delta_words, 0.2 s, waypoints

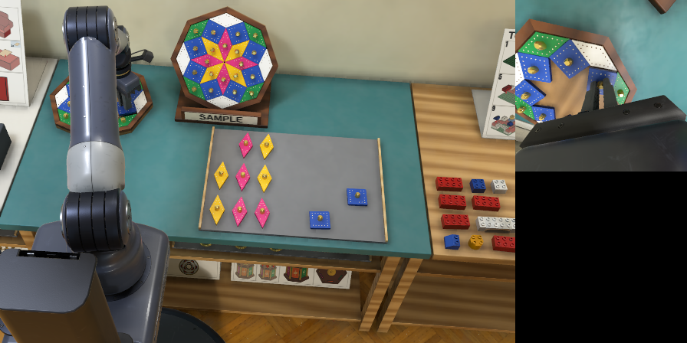R -320 1253 1203, 0 100 0, 73 0 -68, 11. Base. Camera 1296, 3 79 61, 100 -4 0

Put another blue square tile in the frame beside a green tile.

R down 6 tipaway 0 close 11 B500500500
